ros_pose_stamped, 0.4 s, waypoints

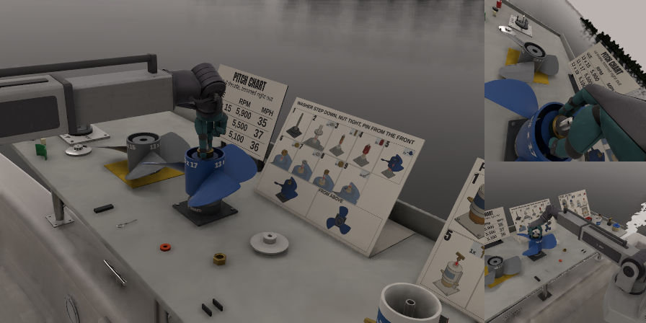R 755 -188 997, 0 0 -100, 87 50 0, 42, tips 15 11 123, 24 66 123, 6 68 123, -8 29 65, -17 31 57. Base. Camera -207 -883 1470, 79 48 -39, 53 -85 4
pose: {position: {x: 0.7547, y: -0.1876, z: 0.9974}, orientation: {x: 0.500, y: 0.866, z: 0.001, w: 0.001}}
gripper: {position: 0.0418}
thumb: {thumb_x: 0.0155, thumb_y: 0.0105, thumb_z: 0.1226}
index: {index_x: 0.0235, index_y: 0.0665, index_z: 0.1234}
middle: {middle_x: 0.0056, middle_y: 0.0682, middle_z: 0.1234}
ring: {ring_x: -0.0084, ring_y: 0.0288, ring_z: 0.0648}
little: {little_x: -0.0173, little_y: 0.0313, little_z: 0.0566}
base: {forward: 0.0000, left: 0.0000, turn_left: 0.000}

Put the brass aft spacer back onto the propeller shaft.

pose: {position: {x: 0.7547, y: -0.1874, z: 0.9973}, orientation: {x: 0.500, y: 0.866, z: 0.001, w: 0.001}}
gripper: {position: 0.0576}
thumb: {thumb_x: 0.0154, thumb_y: 0.0097, thumb_z: 0.1219}
index: {index_x: 0.0235, index_y: 0.0813, index_z: 0.1229}
middle: {middle_x: 0.0056, middle_y: 0.0820, middle_z: 0.1225}
ring: {ring_x: -0.0083, ring_y: 0.0307, ring_z: 0.0748}
little: {little_x: -0.0176, little_y: 0.0318, little_z: 0.0678}
base: {forward: 0.0001, left: 0.0001, turn_left: 0.000}
